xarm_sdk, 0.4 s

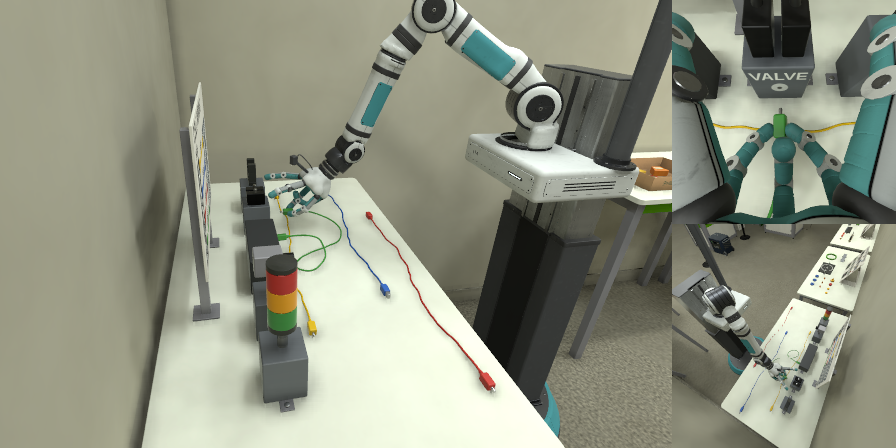R 673 -173 58, 69 -2 -73, -60 -58 -55, 83, tips 0 -119 127, 112 -36 129, 6 6 143, 12 -17 93, -17 -8 148. Base. Camera 838 958 597, -23 -86 -46, -97 24 5
arm.set_servo_cartesian([673.0, -173.3, 58.0, -142.8, -24.2, -63.2])
arm.set_gripper_position(445)
arm.move_thumb(0.0, -118.7, 127.2)
arm.move_index(111.8, -36.3, 129.1)
arm.move_middle(6.5, 5.5, 143.2)
arm.move_ring(12.1, -17.1, 93.1)
arm.move_little(-17.1, -7.6, 147.6)
base.move(0.0, 0.0, 0.0)

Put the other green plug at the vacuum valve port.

arm.set_servo_cartesian([681.2, -171.8, 57.3, -141.9, -24.4, -62.8])
arm.set_gripper_position(365)
arm.move_thumb(0.0, -118.2, 127.3)
arm.move_index(112.1, -36.1, 129.8)
arm.move_middle(-1.3, -0.1, 137.5)
arm.move_ring(11.8, -16.6, 93.5)
arm.move_little(-6.7, -2.3, 141.8)
base.move(0.1, 0.0, 0.0)
